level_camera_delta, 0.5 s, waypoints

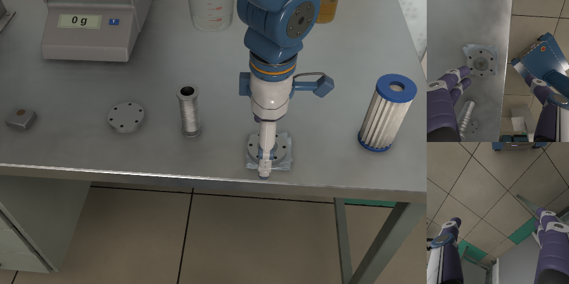R 438 474 106, 0 100 0, -63 0 78, 126, tips 0 -75 146, 12 74 147, -12 74 147. L 63 486 406, 0 100 0, -11 0 -99, 96, tips 0 57 145, 12 -56 147, -12 -56 147. Camera 565, -3 77 64, 100 4 0

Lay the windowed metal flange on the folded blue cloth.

R500500500500500500500 L510540537500500500485t500493500i500509500m500509500
